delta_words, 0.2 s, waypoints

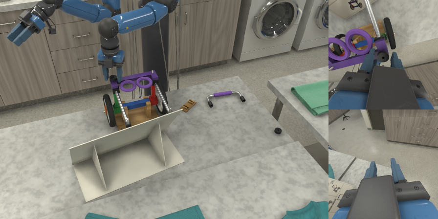R -579 647 1093, -61 42 -67, -74 0 67, 40. L -208 801 1056, -2 100 0, -99 -2 14, 45. Base. Camera 1062, 0 68 73, 100 0 0

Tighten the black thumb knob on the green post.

R right 0 L down 1 close 4 B500500500
